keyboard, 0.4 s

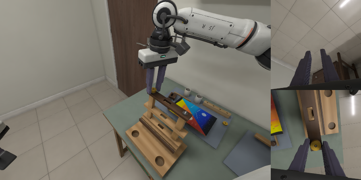R 75 293 356, -1 100 0, -92 -1 -38, 32. L -397 365 107, -43 90 13, -3 13 -99, 24. Base. Head -20 40. Camera 1378, 0 64 77, 100 0 0

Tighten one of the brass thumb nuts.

R> d1 q3 x32
